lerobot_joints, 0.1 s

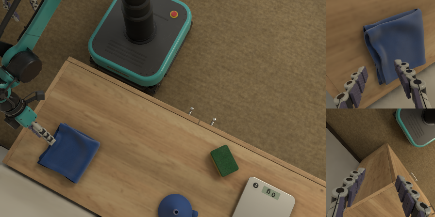R joints -3 18 143 5 83 -38, 468 -129 169, 11 10 -99, -65 76 0, 60. L joints -13 73 116 -25 84 8, 797 112 73, 19 39 -90, 7 91 41, 53. Torso joints 250. Camera 809 567 1219, -23 -12 -96, -46 89 0
{"right_j1.pos": -3.3, "right_j2.pos": 17.9, "right_j3.pos": 142.9, "right_j4.pos": 5.4, "right_j5.pos": 83.2, "right_j6.pos": -37.7, "right_grip.pos": 52, "left_j1.pos": -13.0, "left_j2.pos": 73.5, "left_j3.pos": 115.5, "left_j4.pos": -25.0, "left_j5.pos": 84.2, "left_j6.pos": 7.7, "left_grip.pos": 46, "t1.pos": 250.3}

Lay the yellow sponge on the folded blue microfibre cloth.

{"right_j1.pos": -3.3, "right_j2.pos": 17.9, "right_j3.pos": 142.8, "right_j4.pos": 5.4, "right_j5.pos": 83.2, "right_j6.pos": -37.7, "right_grip.pos": 52, "left_j1.pos": -9.3, "left_j2.pos": 72.3, "left_j3.pos": 110.7, "left_j4.pos": -12.9, "left_j5.pos": 85.9, "left_j6.pos": 3.8, "left_grip.pos": 66, "t1.pos": 250.3}
